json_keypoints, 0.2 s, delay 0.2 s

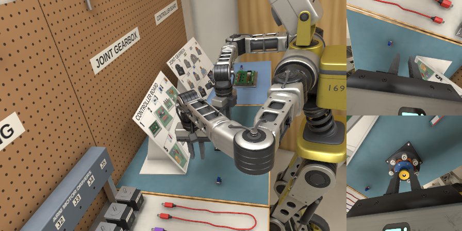R 302 107 115, 0 0 -100, -20 -98 0, 25. L 310 360 132, 0 0 -100, 96 26 0, 24. Base. Camera -71 987 728, 50 -70 -50, -86 -49 -18
{"right": {"points": [301.9, 107.2, 234.8, 306.3, 129.2, 114.8, 297.3, 84.8, 114.9]}, "left": {"points": [310.0, 360.2, 252.1, 331.2, 365.7, 132.1, 289.2, 354.2, 132.1]}, "base": [0.0, 0.0, 0.000]}

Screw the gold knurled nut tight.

{"right": {"points": [303.1, 106.1, 234.8, 311.5, 111.1, 114.8, 294.2, 101.1, 114.8]}, "left": {"points": [310.1, 359.9, 252.0, 331.2, 365.4, 132.1, 289.3, 353.9, 132.0]}}
